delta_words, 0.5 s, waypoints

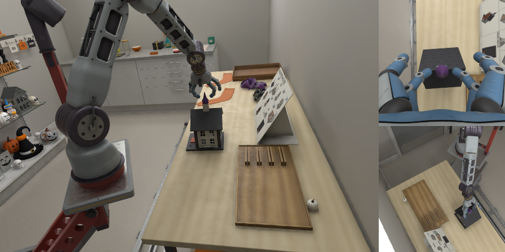R 22 429 1153, 10 87 48, 98 -1 -18, 126, tips 19 -72 145, 18 69 144, -18 30 146, -18 -30 146. Base. Camera 702, -6 46 89, 99 12 0

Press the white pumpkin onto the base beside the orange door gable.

R right 3 up 28 near 5 ccw 1 tipright 1 close 1t500485495i500510498m500501501r500499501 B500500500
